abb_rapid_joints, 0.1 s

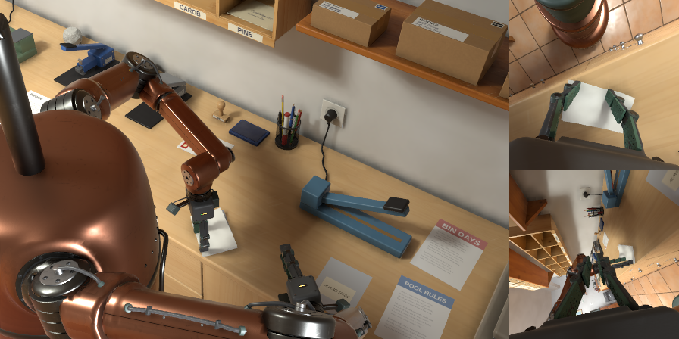R joints 99 54 -130 99 -129 -49 117, 480 -19 265, 1 97 -23, 10 -23 -97, 17. L joints 30 68 -58 122 -121 76 -115, 314 267 21, 0 0 -100, -11 99 0, 70. Torso joints 546. Camera 196 -804 1348, 17 69 -70, 98 -20 5
T_ROB_R: MoveAbsJ [98.9,53.7,-130.2,98.8,-129.3,-48.7,116.6], vmax, fine, tool0;
T_ROB_R: g_MoveTo 16.6;
T_ROB_L: MoveAbsJ [29.8,67.5,-58.5,121.5,-121.3,76.3,-114.6], vmax, fine, tool0;
T_ROB_L: g_MoveTo 70.1;
Set_torso [546.1];

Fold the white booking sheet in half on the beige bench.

T_ROB_L: MoveAbsJ [29.2,68.0,-58.6,122.6,-121.7,76.2,-113.9], vmax, fine, tool0;
T_ROB_L: g_MoveTo 69.4;
